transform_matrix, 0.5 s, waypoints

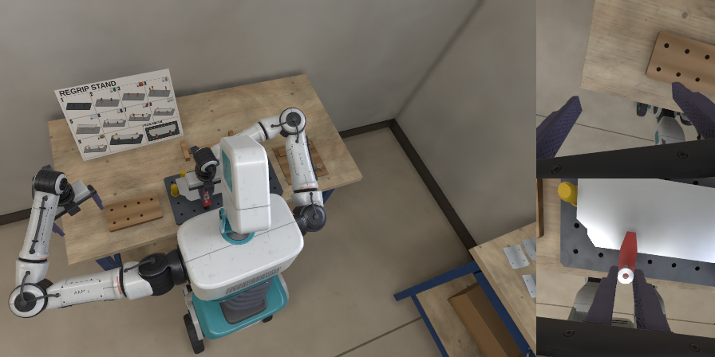R 324 6 108, 0 -1 -100, -5 -100 1, 22. L 353 422 169, 0 0 -100, 35 -94 0, 128. Base. Camera -234 197 1328, 39 -32 -87, -40 -90 15
right matrix: 0.999 -0.047 -0.001 0.324 -0.047 -0.999 -0.006 0.006 -0.001 0.006 -1.000 0.108; gripper: 0.022
left matrix: 0.935 0.353 0.005 0.353 0.353 -0.935 -0.001 0.422 0.004 0.003 -1.000 0.169; gripper: 0.128
base: 0.000 0.000 0.000

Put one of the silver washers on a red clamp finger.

right matrix: 0.999 -0.048 -0.001 0.324 -0.048 -0.999 -0.001 0.006 -0.001 0.001 -1.000 0.090; gripper: 0.018
left matrix: 0.936 0.353 0.006 0.354 0.353 -0.936 -0.003 0.422 0.005 0.005 -1.000 0.169
